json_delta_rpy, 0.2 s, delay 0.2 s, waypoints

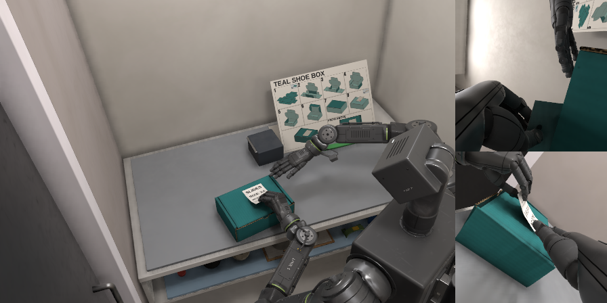R 554 -193 88, 10 22 -97, 42 88 24, 25, tips 47 87 62, 22 120 82, 3 129 86, -15 122 82, -33 101 75. L 540 -24 121, 93 13 -34, -36 47 -81, 0, tips 13 -36 103, 17 -46 104, 3 -41 105, -11 -40 101, -23 -42 92. Base. Camera -126 656 1203, 58 -47 -67, -69 -72 -9

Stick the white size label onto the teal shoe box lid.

{"right": {"position": {"x": -0.6, "y": 0.2, "z": 0.4}, "rotation": {"roll": 0.3, "pitch": -0.3, "yaw": 0.0}, "thumb": {"thumb_x": 0.2, "thumb_y": 0.3, "thumb_z": -0.7}, "index": {"index_x": -0.3, "index_y": 0.6, "index_z": -0.4}, "ring": {"ring_x": 0.1, "ring_y": 0.0, "ring_z": 0.0}, "little": {"little_x": 0.0, "little_y": 2.0, "little_z": -2.6}}, "left": {"position": {"x": -0.1, "y": -0.9, "z": -1.8}, "grip": 0.01, "thumb": {"thumb_x": -0.1, "thumb_y": -5.1, "thumb_z": -1.9}, "index": {"index_x": 0.6, "index_y": 3.0, "index_z": -1.1}, "middle": {"middle_x": 0.3, "middle_y": 3.0, "middle_z": -1.5}, "ring": {"ring_x": 0.0, "ring_y": -0.1, "ring_z": 0.0}, "little": {"little_x": -0.1, "little_y": -0.9, "little_z": 0.0}}, "base": {"forward": -0.4, "left": -0.3, "turn_left": 0.0}}
